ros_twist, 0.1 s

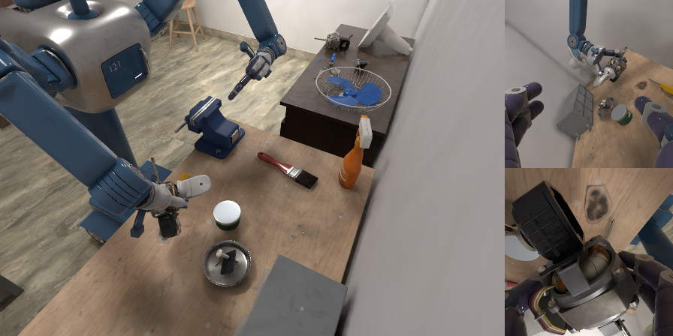R 521 -283 145, -20 44 -88, -94 -34 4, 63, tips 0 -40 145, 12 39 147, -12 43 147. L 542 83 274, 8 -100 -3, -64 -3 -77, 104, tips 0 61 146, 12 -60 146, -12 -60 147. Camera 889 -551 726, -30 60 -74, 89 46 2

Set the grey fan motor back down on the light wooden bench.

right_twist: {linear: {x: 0.056, y: -0.244, z: -0.007}, angular: {x: -0.73, y: -0.42, z: 0.37}}
right_gripper: {position: 0.049}
right_thumb: {thumb_x: 0.000, thumb_y: 0.000, thumb_z: 0.000}
right_index: {index_x: 0.000, index_y: 0.000, index_z: 0.000}
right_middle: {middle_x: 0.000, middle_y: 0.000, middle_z: 0.000}
left_twist: {linear: {x: 0.000, y: 0.000, z: 0.000}, angular: {x: 0.00, y: 0.00, z: 0.00}}
left_gripper: {position: 0.103}
left_thumb: {thumb_x: 0.000, thumb_y: 0.000, thumb_z: 0.000}
left_index: {index_x: 0.000, index_y: 0.000, index_z: 0.000}
left_middle: {middle_x: 0.000, middle_y: 0.000, middle_z: 0.000}
